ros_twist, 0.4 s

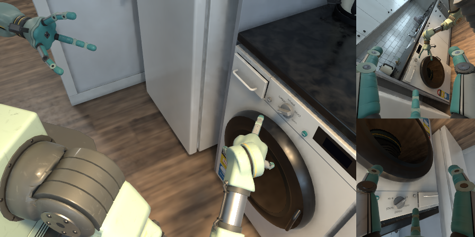R 482 -451 752, 75 -7 -65, 42 82 40, 142, tips 0 -82 147, 71 41 147, -71 41 147. L 466 61 1010, -13 -99 -7, -92 15 -37, 142, tips 0 82 147, 71 -41 147, -71 -41 147. Camera -124 -415 1505, 63 20 -75, 30 -95 -1

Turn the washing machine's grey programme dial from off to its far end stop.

right_twist: {linear: {x: 0.084, y: -0.045, z: 0.023}, angular: {x: -1.84, y: 0.57, z: 0.64}}
right_gripper: {position: 0.142}
right_thumb: {thumb_x: 0.000, thumb_y: 0.000, thumb_z: 0.000}
right_index: {index_x: 0.000, index_y: 0.000, index_z: 0.000}
right_middle: {middle_x: 0.000, middle_y: 0.000, middle_z: 0.000}
left_twist: {linear: {x: 0.000, y: 0.000, z: 0.000}, angular: {x: 0.00, y: 0.00, z: 0.00}}
left_gripper: {position: 0.142}
left_thumb: {thumb_x: 0.000, thumb_y: 0.000, thumb_z: 0.000}
left_index: {index_x: 0.000, index_y: 0.000, index_z: 0.000}
left_middle: {middle_x: 0.000, middle_y: 0.000, middle_z: 0.000}
